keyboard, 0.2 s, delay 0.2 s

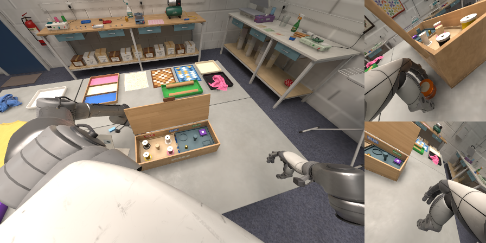R 426 577 167, -1 100 -7, 1 7 100, 51, tips 13 17 134, 25 85 135, 6 85 135, -11 43 71. L -298 806 478, 8 99 -9, -99 7 -10, 65, tips 12 -10 134, 26 -92 135, 7 -92 135, -11 -43 72. Base. Head 30 53. Camera 827, 0 80 60, 100 0 0

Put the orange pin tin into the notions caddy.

R> x1 L> d1 s1
